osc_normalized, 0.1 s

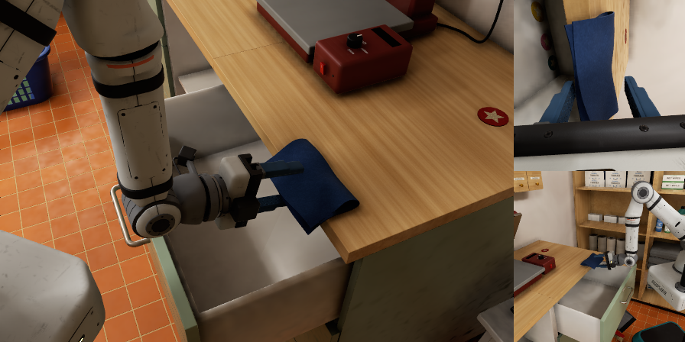R 347 456 259, 67 70 -26, 18 19 97, 60. Camera 477 -40 818, -24 65 -72, 94 35 0

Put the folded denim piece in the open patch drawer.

[-0.001, -0.002, -0.001, 0.000, 0.000, 0.000, 0.63]
